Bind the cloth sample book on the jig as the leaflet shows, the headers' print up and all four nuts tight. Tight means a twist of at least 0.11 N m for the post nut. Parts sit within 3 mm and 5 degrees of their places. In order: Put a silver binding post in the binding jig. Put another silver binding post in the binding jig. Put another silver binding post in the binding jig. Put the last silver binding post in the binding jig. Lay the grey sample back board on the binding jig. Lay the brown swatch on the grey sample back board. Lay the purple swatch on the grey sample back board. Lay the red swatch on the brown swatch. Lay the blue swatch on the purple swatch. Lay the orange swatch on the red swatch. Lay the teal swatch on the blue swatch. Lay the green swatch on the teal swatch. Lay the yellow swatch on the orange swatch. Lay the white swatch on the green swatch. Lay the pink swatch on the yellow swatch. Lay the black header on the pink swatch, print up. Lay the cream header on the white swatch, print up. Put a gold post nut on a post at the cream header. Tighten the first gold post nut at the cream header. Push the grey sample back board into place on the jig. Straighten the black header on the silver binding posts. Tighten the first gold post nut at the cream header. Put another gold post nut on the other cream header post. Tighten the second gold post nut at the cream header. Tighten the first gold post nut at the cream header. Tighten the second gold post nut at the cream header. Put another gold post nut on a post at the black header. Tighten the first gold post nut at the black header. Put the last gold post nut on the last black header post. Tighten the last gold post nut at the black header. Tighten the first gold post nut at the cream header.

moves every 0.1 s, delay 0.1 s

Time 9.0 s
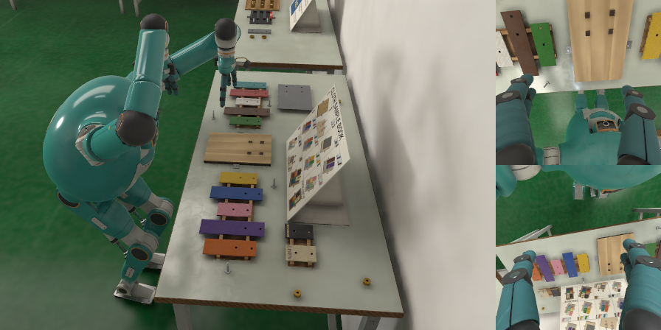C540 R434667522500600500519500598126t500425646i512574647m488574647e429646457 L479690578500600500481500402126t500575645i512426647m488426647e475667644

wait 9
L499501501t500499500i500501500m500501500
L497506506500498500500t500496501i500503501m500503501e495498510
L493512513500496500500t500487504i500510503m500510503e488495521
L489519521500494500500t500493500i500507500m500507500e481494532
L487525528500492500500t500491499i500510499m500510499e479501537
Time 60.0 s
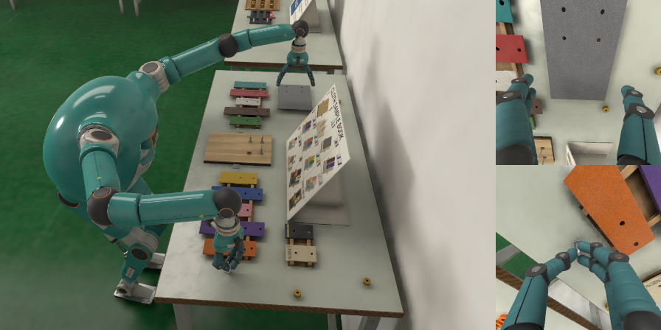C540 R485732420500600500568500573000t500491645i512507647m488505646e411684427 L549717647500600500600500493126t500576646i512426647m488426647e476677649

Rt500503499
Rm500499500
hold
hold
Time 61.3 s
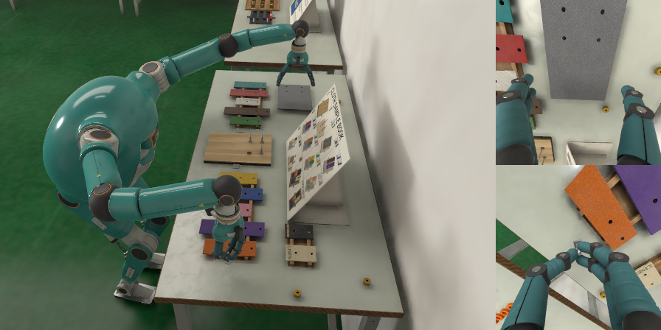C540 R486722423501600500568500573000t500492645i512507646m488503646e413682427 L549717647500600500600500493126t500576646i512426647m488426647e476677649

R504498541500495500500
R504498541500495500500
R504498540500495501500e510497505
R504498539500495501500
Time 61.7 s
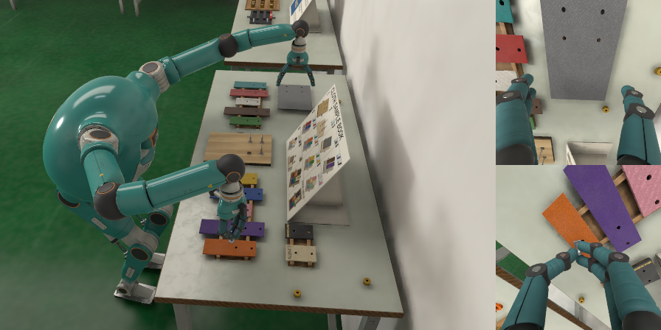C540 R487721440500600500562500578000t500492645i512507646m488503646e415681429 L549717647500600500600500493126t500576646i512426647m488426647e476677649

R504499540501494500500
R504499540501494500500
R504498540500495500500
R503499540500495500500
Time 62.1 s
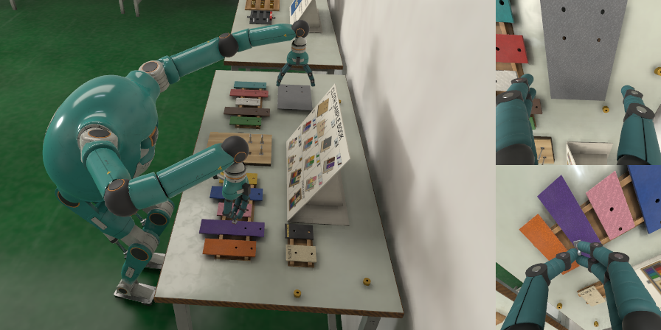C540 R489720458500600500555500583000t500492645i512507646m488503646e421681432 L549717647500600500600500493126t500576646i512426647m488426647e476676649

R503499541501495500500e517499511
R504498541501495500500e518497513
R505498539500495500500e520498515
R505499537500495500500e519499515
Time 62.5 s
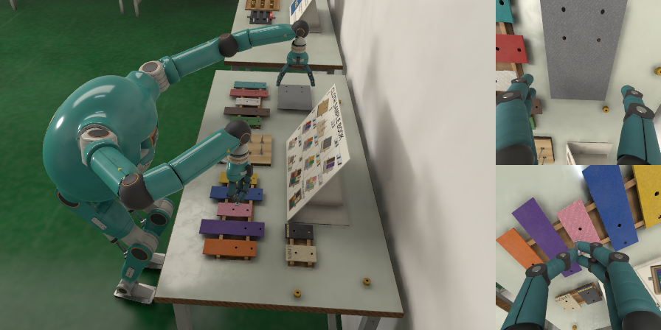C540 R491719476500600500549500587000t500492645i512507646m488503646e429681436 L549717647500600500600500493126t500576646i512426647m488426647e476677649

R503500531501496500500
R502501526501496500500
R504502530500496500500
R506503539500495500500
